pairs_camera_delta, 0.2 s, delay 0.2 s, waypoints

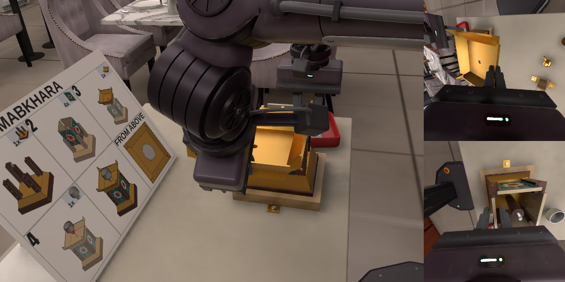R 182 -35 775, 8 85 52, -95 -9 29, 22. L 41 29 515, 24 34 91, -18 94 -30, 2. Camera 1296, -8 -85 -53

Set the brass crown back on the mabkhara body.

R: position x=-1 y=-10 z=-6 rotation rx=+0.3 ry=+0.3 rz=+0.4 | L: position x=+0 y=+0 z=+1 rotation rx=-0.5 ry=-0.1 rz=+0.0 grip=-2
